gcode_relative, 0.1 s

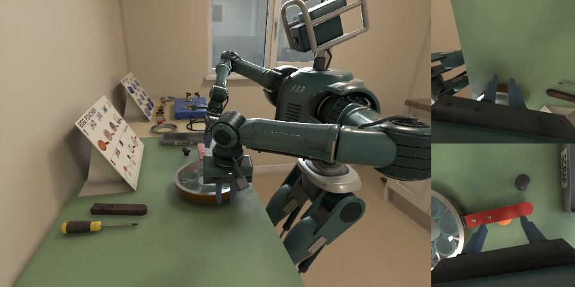R 394 -181 89, 24 0 -97, 0 -100 0, 72. L 397 309 134, -2 -26 -97, 100 -9 0, 22. Base. Camera 500 859 514, -13 -91 -38, -99 14 0

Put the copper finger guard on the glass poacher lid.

M100 (base) -8.1 0.0 0.0
